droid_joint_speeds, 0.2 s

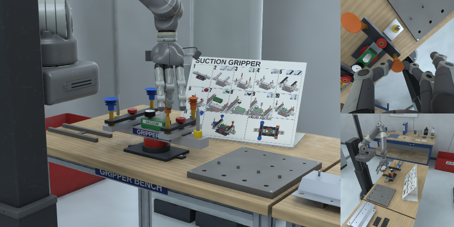R joints -47 47 -71 132 38 57 61, 412 -118 193, -10 -9 -99, -73 -67 13, 21, tips 0 -23 176, 30 94 177, 0 21 178, -30 94 177. Torso joints 940. Base. Camera -924 -1084 555, 79 57 -24, 58 -81 -1

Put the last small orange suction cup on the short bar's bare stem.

[0.05, 0.05, 0.08, -0.01, 0.09, -0.05, -0.02, 0.97, 0.000, 0.000, 0.000, 0.000, 0.000, 0.000, 0.000, 0.000, 0.000, 0.000, 0.000, 0.000, 0.000, 0.000, 0.000, 0.00]
